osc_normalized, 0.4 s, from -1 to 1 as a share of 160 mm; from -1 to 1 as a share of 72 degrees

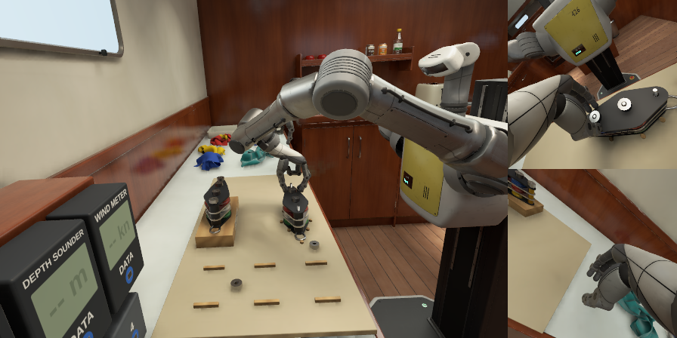R 501 -405 974, 0 0 -100, 100 0 0, 35, tips 14 25 134, 26 76 135, 7 76 135, -11 44 71. L 500 -23 918, 0 1 -100, 99 16 1, 31, tips 15 -27 134, 26 -74 135, 7 -74 135, -11 -44 71. Base. Camera 593 818 1269, 3 -95 -32, -100 -1 -6

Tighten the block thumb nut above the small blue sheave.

[0.000, 0.000, 0.000, 0.000, 0.000, 0.000, 0.33, 0.000, 0.000, 0.000, 0.000, 0.000, 0.000, 0.000, 0.000, 0.000, 0.000, 0.000, 0.000, -0.001, -0.005, -0.001, -0.001, -0.002, 0.656, 0.41, 0.000, 0.000, 0.000, 0.000, 0.000, 0.000, 0.000, 0.000, 0.000, 0.000, 0.000, 0.000, 0.000, 0.000, 0.000]
